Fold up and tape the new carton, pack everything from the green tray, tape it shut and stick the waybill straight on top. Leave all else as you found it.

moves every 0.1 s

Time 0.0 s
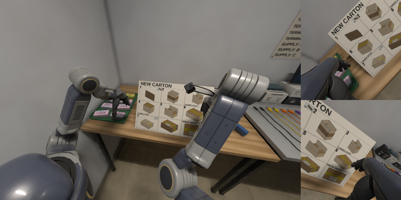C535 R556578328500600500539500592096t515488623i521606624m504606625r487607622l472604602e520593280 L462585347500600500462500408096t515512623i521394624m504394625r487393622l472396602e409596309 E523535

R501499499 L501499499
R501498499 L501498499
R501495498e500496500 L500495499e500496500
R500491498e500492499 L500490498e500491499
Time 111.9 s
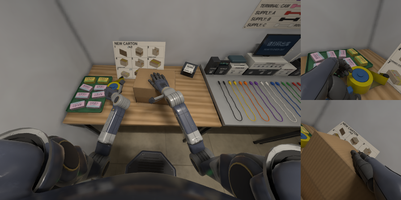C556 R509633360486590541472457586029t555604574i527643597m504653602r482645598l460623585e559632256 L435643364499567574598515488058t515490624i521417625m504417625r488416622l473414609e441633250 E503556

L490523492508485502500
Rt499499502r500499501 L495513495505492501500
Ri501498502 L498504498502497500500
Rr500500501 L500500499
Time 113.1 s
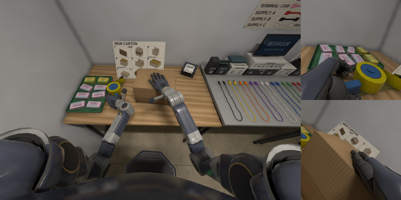C556 R509633360485590541472457586030t555604574i527643596m505654602r482645597l460623585e559632256 L431657363488561578598517502058t515490624i521417625m504417625r488416622l473414609e442633249 E503556

Rt497500502r500499502 L499512501
Rt495500502i500498503m500497504 L500507501
Rt496500502
Rm500496504r500499501
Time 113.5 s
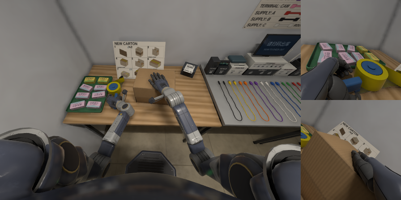C556 R509633360486590541472457586029t553604574i527644597m504654602r482645597l460623585e559632256 L431660364488561578598517502058t515490624i521417625m504417625r488416622l472414609e442633250 E503556

Rm500493507
Ri500498502r501499501
Rt497500502m500497503 Lt500494500i500505500m500505500r500505500l500505500
hold
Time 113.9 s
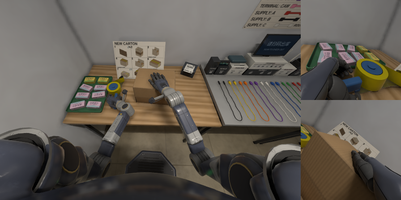C556 R509633360486590541472456585029t553604574i527643597m504653602r482645597l460623585e559632256 L431660364488561578598517502053t515487624i521419625m504419626r488418622l472417609e442633250 E503556

Rm501497503 Li500505500m500505500r500505500l500505500
Rt496500502 Lt500496500i500505500m500505500r500505500l500505500
Lt500496500i500505500m500505500r500505500l500505500
Li500505500m500505500r500505500l500505500
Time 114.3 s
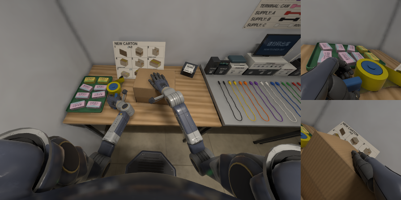C556 R509633360485590541472457586029t553604574i527643597m504654602r482645597l460623585e559632256 L431660364488561578598517502041t515482624i521425625m504426626r488424622l472423609e442633250 E503556

Lt500496500i500505500m500505500r500505500l500505500
Lt500496500i500505500m500505500r500505500l500505500
Rr501498502 Lt500496500i500505500m500505500r500505500l501505500
Rm501496504 Lt500496500i500505500m500505500r500505500l501505500
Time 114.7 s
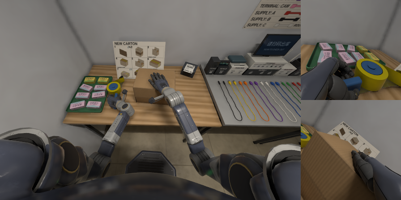C556 R509633360486590541472457586029t553604574i527643597m504654602r482645597l460623585e559632256 L431660364488561578598517502031t515478624i521431625m504432626r488430622l472429609e442633250 E503556

Lt500496500i500505500m500505500r500505500l501505500
Lt500496500i500505500m500506500r500505500l500505500
Lt500501500i500505500m500506500r500505500l500505500
Rm501496505 Li500505500m500506500r500505500l500505500
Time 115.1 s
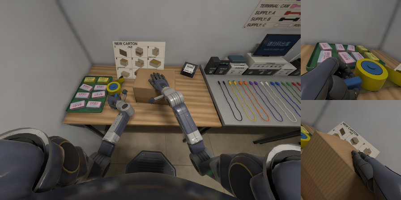C556 R509633360486590541472457585029t553604574i527643597m504653602r482645597l460623585e559632256 L431660364488561578598517502023t515477625i521437625m504439626r488437622l472436609e442633250 E503556

L500501500i500505500m500506500r500505500l500505500
Li500505500m500506500r500505500l500505500
Rt496501502r500499502 Li500505500m500506500r500505500l500505500
Rm501496504 Lt500498500i500501500m500501500r500506500l500506500
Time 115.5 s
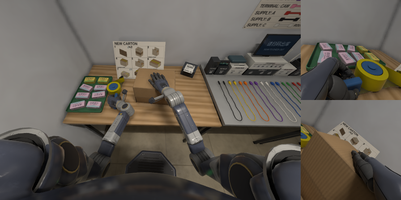C556 R509633360486590541472457585029t553605575i527643597m504653602r482645597l460623585e559632256 L431660364488561578598517502020t515478624i521442626m504444626r488443622l472442609e442633250 E503556

Rt497500501 Lt501483496i500507497m500504497r500506500l500505500
Rr500497503 Lt503468489i499515493m500507495
Rr501496503 Lt505457481i499522489m500512493l499501500
Rt499499501r500497503 Lt504459482r501506497
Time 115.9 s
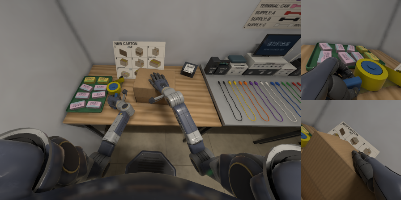C556 R509633360486590541472456585028t552605574i527643597m505653602r483644598l460623585e559632256 L431660364488561578598518502016t516474624i520442625m503444625r488446622l474445609e442633250 E503556

Rt498500502r500499501 Lt504459482i499524490m501513494r501507497l498502500
Rt497500502 Li500524489
Rr500499501 Lr500506497l497502500
Rt498499502
hold
Rt497500502 Li501511495m502512492r502510494l502506497
Li501512495m502514492r503512493l503508496
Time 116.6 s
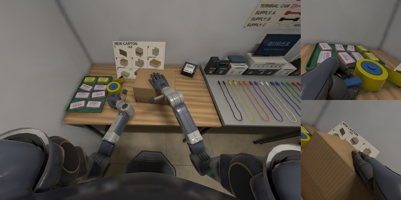C556 R509633360485590541472457585028t552605574i527643597m505653602r482645597l460623585e559632256 L431660364488561578598518501016t515474624i520442625m504445625r487448621l474448609e442633250 E503556

Rm500496504 Ll502506497
Rt498499501 Ll502504498
Rt499499501 Lm497515492
Rm500496505 Ll502503498
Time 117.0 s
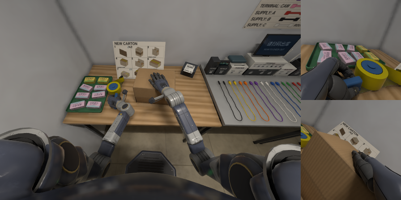C556 R509633360485590541472457585028t552605574i527643597m504653602r482645597l460623585e559632256 L431660364488562578598518501016t517474624i521442625m506445625r490448621l475451607e442633250 E503556

Li500513495l503503498
Rt500499502
hold
hold
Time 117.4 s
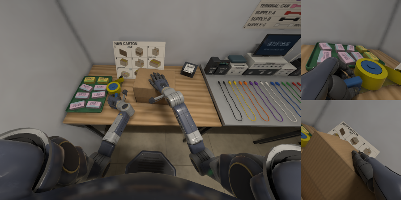C556 R509633360485590541472457585029t552605574i527643597m504653602r483645597l460623585e559632256 L431660364488561578598518501015t517474624i523442625m501446625r489449621l476452607e442633250 E503556

hold
L500496499
Rt499499502 L500490499
L500480499
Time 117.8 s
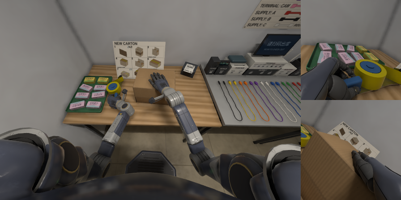C556 R509633360485590541472456585029t552605574i527643597m504653602r483645597l460623585e559632256 L431658363488562578599517501015t519474624i523441626m501447624r489450620l476453606e442633249 E503556

L499470500l502503498e495499503
L500461500t500460482i498515494r501509495l503503498
Ri500498501m500496504r499499502 L501459501l503504497
L502473501
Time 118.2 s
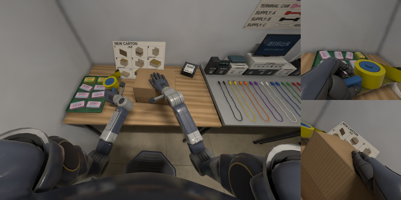C556 R509633360485590541472456585028t552605574i527643597m504653602r482645597l460623585e559632256 L431642364488562578599517502015t520473624i523440626m502447624r490451620l477454605e440633252 E503556

Lt499461483r500508495l502504497
Ri500499501r500496504 Lt498461483
Ri500500501r500495505
Rr500496504
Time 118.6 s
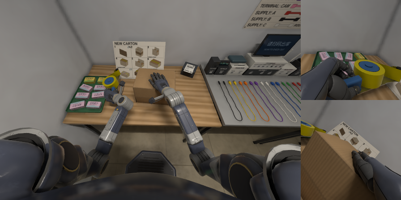C556 R509633360486590541472456585029t552605574i527643596m504653602r482644598l460623585e559632255 L431642364488562578599517502015t520473624i523440626m501447624r490451620l478454604e440633252 E503556

Rt500500501r500499500
Ri500498502 L500498499502500501500
Rt499500501 L500497499
hold
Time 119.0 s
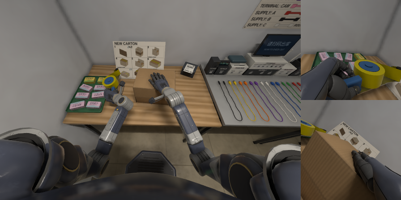C556 R509633360485590541472456585028t552605574i527643597m504653602r482645597l460623585e559632255 L431642364488561578598517502015t520473624i523440626m501447624r490451620l478454604e440633252 E503556

Rt498500501i500498503r500499501
Rt498500501
Rt497500502
Ri500498502 L503493503501502502500
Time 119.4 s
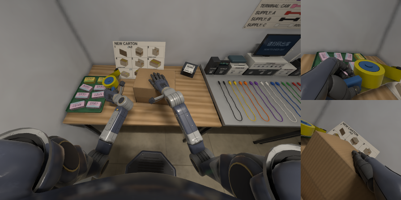C556 R509633360485590541472456585028t552605574i527643597m504653602r482645597l460623585e559632255 L431641364488561578598518502015t520473624i522440626m501447624r490451620l478455604e440633252 E503556

Rt498499502i500499502 L508483509501507504500
Rt499499501r501500501 L515472514501512507500
L520462517501516510500
Rt498500502i500499501r501499502 L523458517501518512500
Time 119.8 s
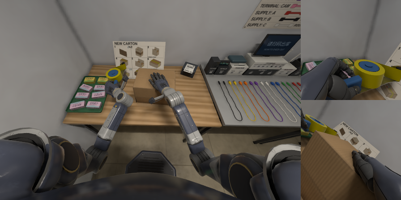C556 R509633360485590541472456585029t551605574i527644597m504653602r482645597l460623585e559632255 L438628371496560580594529482015t520473624i522440626m501447624r490451620l478455604e437632256 E503556

Rt497500502i500498502 L525458516501519513500
L527460516500519514500e485493522
Rt499499501i500499501m501496505 L529461515500518514500
Rt498499501i500498501 L530463514501518515500
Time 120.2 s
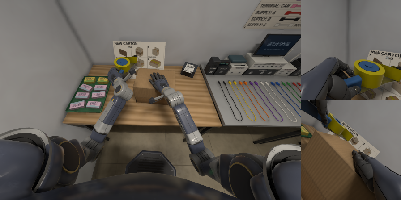C557 R509633360486590541472457585029t551605574i527644597m504654602r482645597l460623585e559632255 L451612378506562578577546457015t520473624i523440626m501447624r490451620l478455604e431629266 E503556

Rt498500502 L533466512501518515500
Rt498500502i500498502m501496504 L535468510501518515500
Ri500497503m501497503 L537469509501518516500e487482530
Rt499499501 L538471507501518517500e487480531
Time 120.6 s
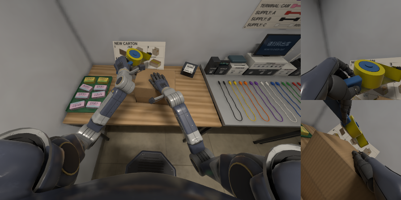C557 R509633360486590541472457585028t551605574i527643597m505654602r483645597l460623585e559632255 L466598383511565575549562439015t520473624i523440626m501447624r490451619l478455604e426622278 E503556

Rt500499501m501496504 L538473506502517517500e491479530
Rt499499501i500497503 L540475504502517517500e494478529
Rt500499501 L541477503502517517500e495476529
L542479502503517517500e497474528
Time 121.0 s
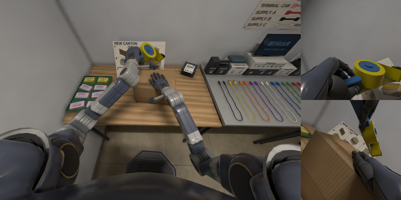C557 R509633360486590541472456585028t551605574i527643597m505653602r483645597l460623585e559632255 L484588386513568572513571431015t520473624i523440626m502447624r490451619l478455604e423612292 E503556

Rm500496505 L541481501503517517500
Rt501499502i499497504r499499501 L542482499503517518500
L542483497504516518500
Rt500499502 L541484496505516518500e505468524
